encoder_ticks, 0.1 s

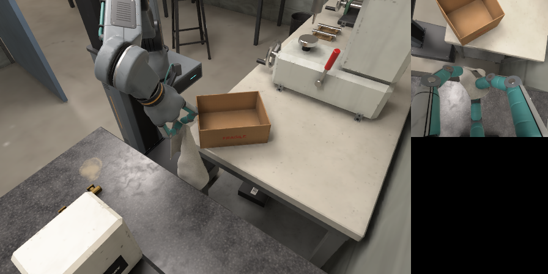R joints 44 43 58 -17 116 -65, 517 -311 296, 7 44 -89, 95 -31 -7, 22, tips 0 -43 147, 6 -2 131, -8 -4 131. Torso joints 496. Camera 866 -655 771, -43 53 -73, 80 60 -3
2547,2535,2707,1855,3371,1309,22,0,-43,147,6,-2,131,-8,-4,131,496

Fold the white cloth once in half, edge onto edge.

2559,2555,2707,1878,3380,1298,23,0,-43,147,-8,-4,122,6,-4,122,496
